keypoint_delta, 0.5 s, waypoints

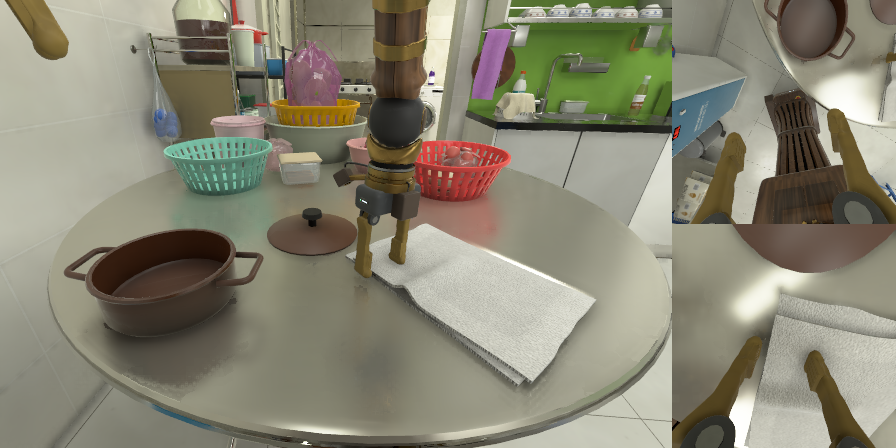R 73 262 422, -3 100 -1, 82 3 57, 55. L -212 -17 176, 0 100 0, 76 0 65, 100. Camera 1020, 0 43 90, 100 -1 0

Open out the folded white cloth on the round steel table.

R505503504510500506487501490 L500501501
